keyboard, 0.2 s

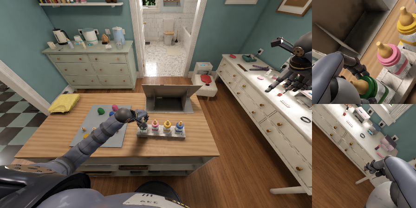R 556 300 371, 0 100 0, 97 0 23, 96, tips 15 -12 123, 21 106 124, 4 106 125, -13 107 122, -28 104 102. L -84 583 366, 0 100 0, -50 0 -87, 40, tips 16 -19 124, 23 -73 125, 6 -74 125, -10 -40 61, -21 -40 56. Base. Camera 705, 0 74 67, 100 0 0

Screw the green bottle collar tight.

L> s1 e21 x14 ring 0 0 -2 little -1 0 -2
